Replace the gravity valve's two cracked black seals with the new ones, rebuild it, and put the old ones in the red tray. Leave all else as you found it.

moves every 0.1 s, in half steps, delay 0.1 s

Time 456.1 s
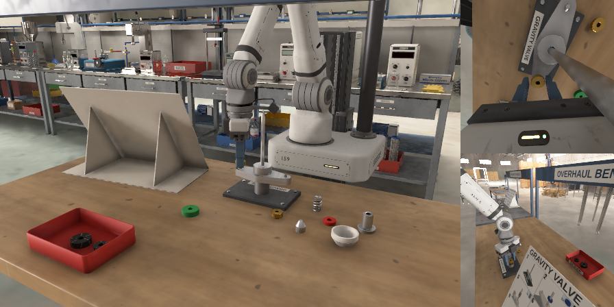C519 R505591487499600499499499400035e545462536

R500500500500444500500
R500500500500470500500
hold
hold
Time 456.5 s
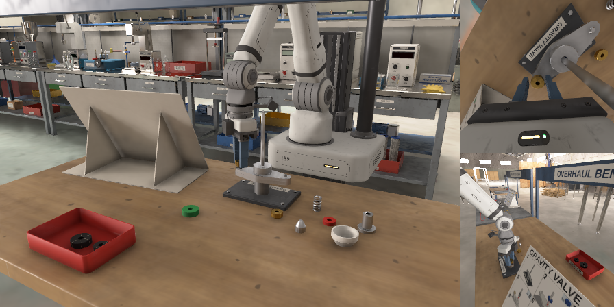C519 R505592487500600499533499406035e545462535

R500500500498500501465
hold
hold
hold
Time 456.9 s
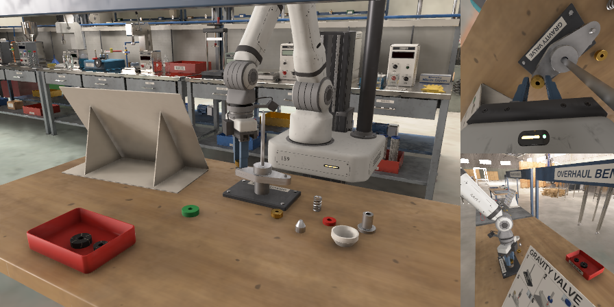C519 R505592486499600498534499406029e545462536

hold
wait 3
R498500501502520499500
R498500501502544499500
R498500501500568500500
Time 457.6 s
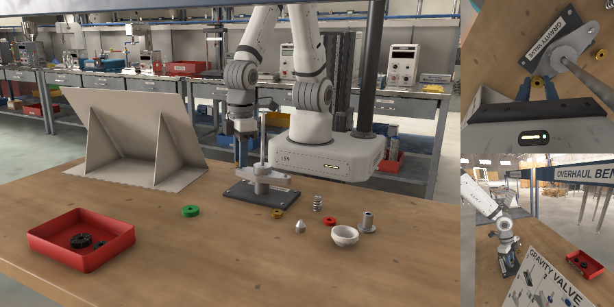C519 R505592486500600498529499404027e545462536

R499500503500586500500
R499500503500596500500
R499500503500598500500
R499500503500598500500
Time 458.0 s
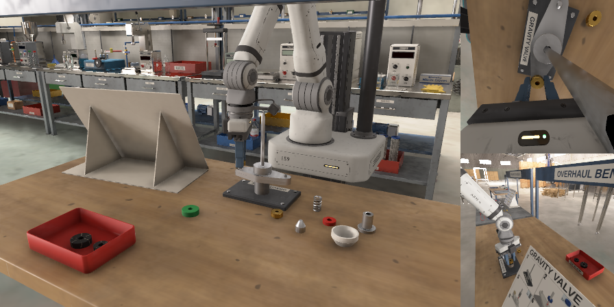C519 R505592487499600499473499404027e545462536

R498500504500598500500
R499500503500598500500
R499500503500594500500
R499500503500578500500
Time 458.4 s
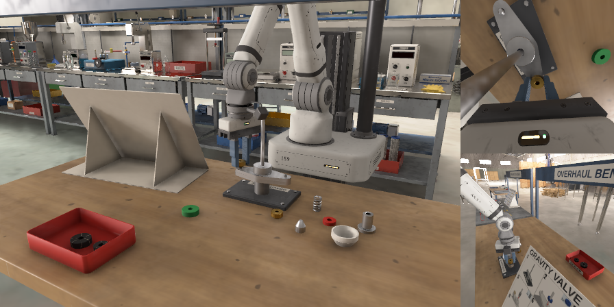C519 R506592487499600500417499444027e545462535

R499500503500558500500
R499500503500532500500
hold
hold
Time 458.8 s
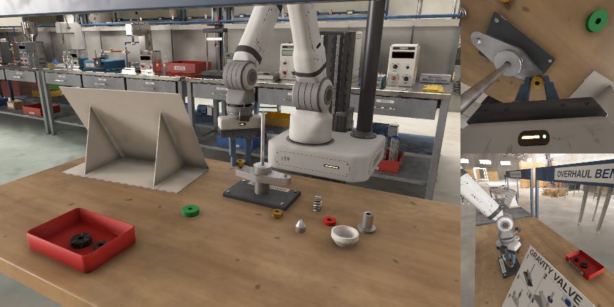C519 R506592487499600500401499483027e545462535

R501500504500500500514
R501500504500500500508
hold
hold
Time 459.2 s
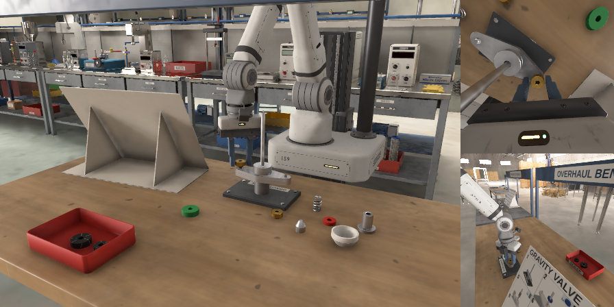C519 R506592488499600500401499484038e545462536

hold
hold
R500500500500482500500
R499500498500458500500
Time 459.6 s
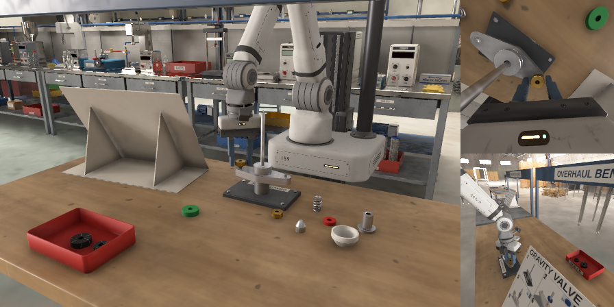C519 R506592488499600500402499483035e545462536

R499500498500434500500
R500500500500416500500
R501500502500406500500
R500498500500404500500
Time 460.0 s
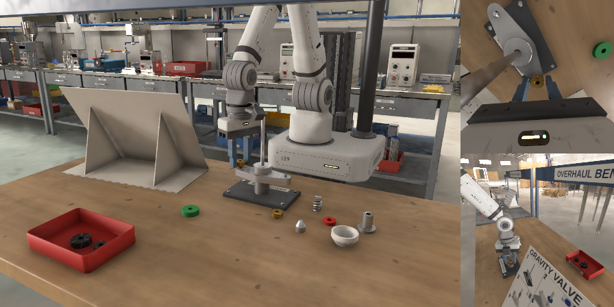C519 R506592487499600500423499437035e545462535

R500498500500404500500
R500500500500404500500
R500500500500404500500
R500500500500406500500
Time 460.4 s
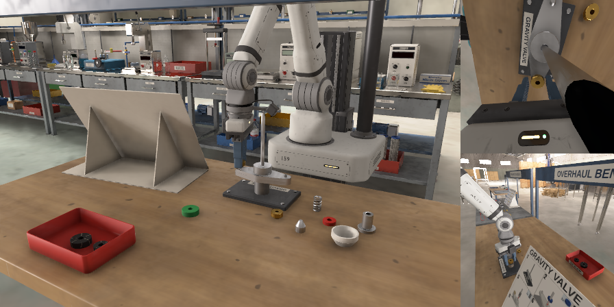C519 R505592487499600499482499402035e545462535

R500500500500422500500
R500500500500444500500
R500500500500470500500
hold
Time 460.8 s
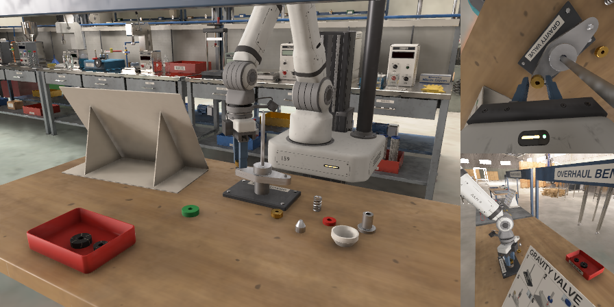C519 R505592486500600499531499405035e545463535

hold
R500500500498500501465
hold
R500498500500500500500
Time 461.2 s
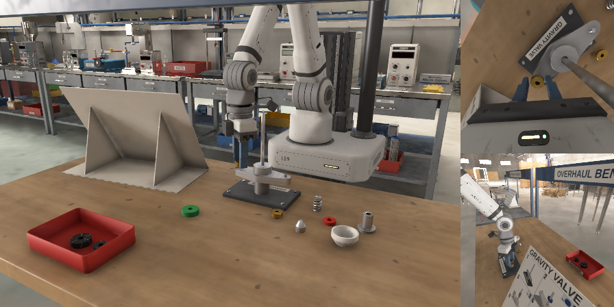C519 R505592486500600498533499406031e545462535

hold
hold
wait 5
R498496501500520500500
R498496501500542500500
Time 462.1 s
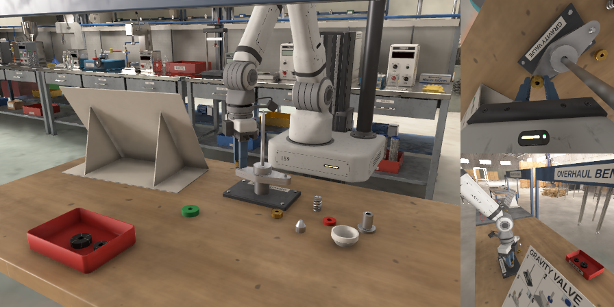C519 R505592486500600498533499406027e545462535

R499496503500568500500
R499496503500586500500
R499496503500594500500
R499498503500596500500
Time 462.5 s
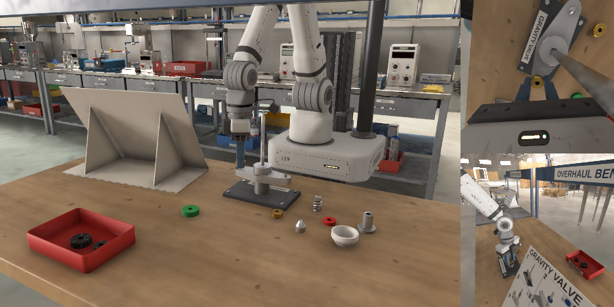C519 R505592487499600499490499401027e545462535

R499498503500598500500
R499496503500598500500
R499496503500598500500
R499496503500594500500
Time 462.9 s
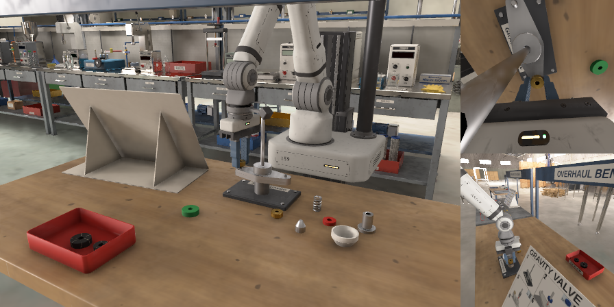C519 R506592487498600500428499430027e545462535

R499496503500578500500
R499496503500558500500
R499496503500532500500
hold
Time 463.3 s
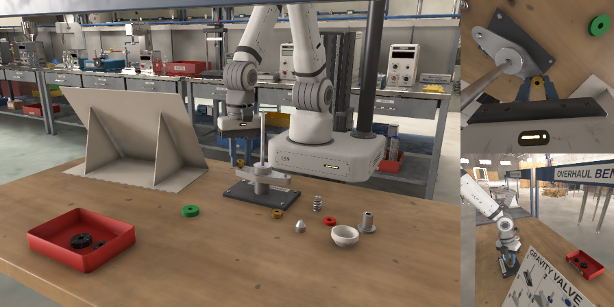C519 R506592487498600500402499479027e545462535

hold
R501500502
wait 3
R501500502500500500515
R501500502500500500508
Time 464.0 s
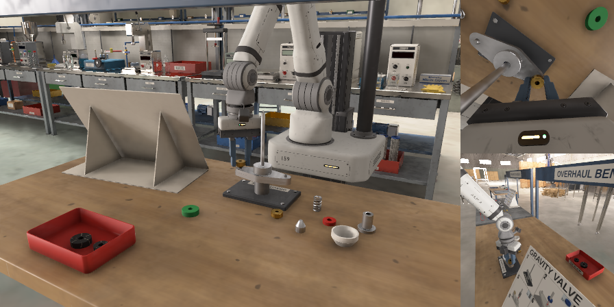C519 R506592487498600500401499484027e545462535

hold
R500498500
hold
hold
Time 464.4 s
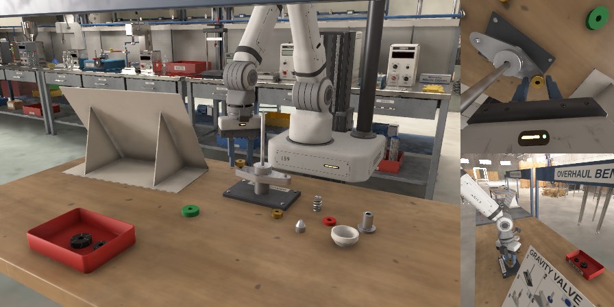C519 R506592487498600501401499484035e545462535

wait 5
R500502500
hold
hold
hold
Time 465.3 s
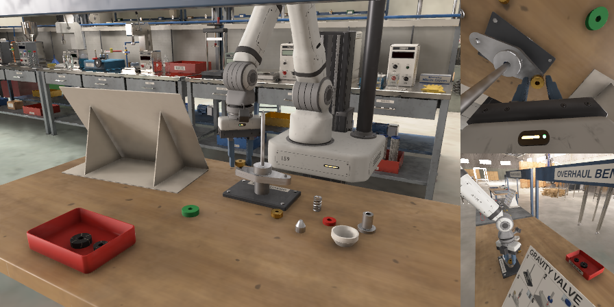C519 R506592487498600500401499484035e545463535

R500498500500482500500
R498498501500458500500
R498498501500432500500
R500498500500416500500
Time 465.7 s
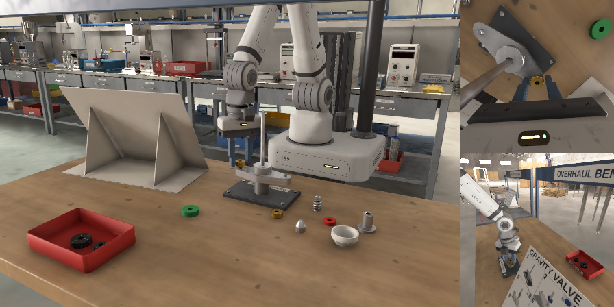C519 R506592487498600500407499464035e545463535

R500498500500406500500
R500500500500404500500
R500500500500404500500
R500500500500404500500
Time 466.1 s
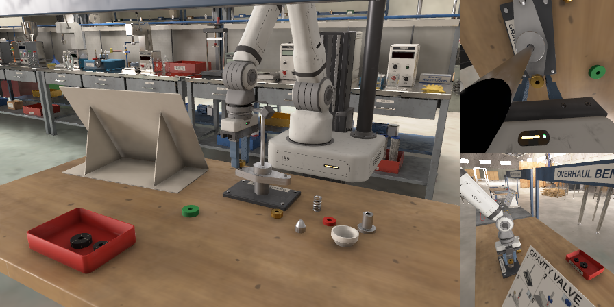C519 R505592487499600499449499414035e545462535

R500500500500404500500
R500500500500406500500
R500500500500422500500
R501500502500444500500
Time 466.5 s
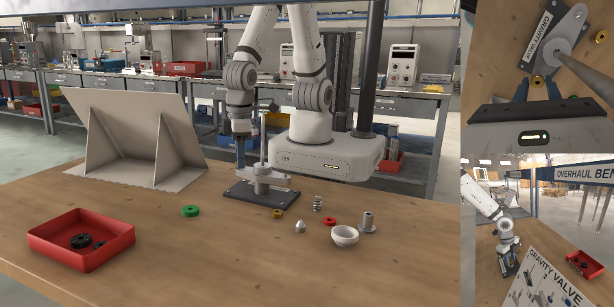C519 R505592487500600499515499401035e545463535

R501500502500470500500
hold
hold
R500498500500502500465
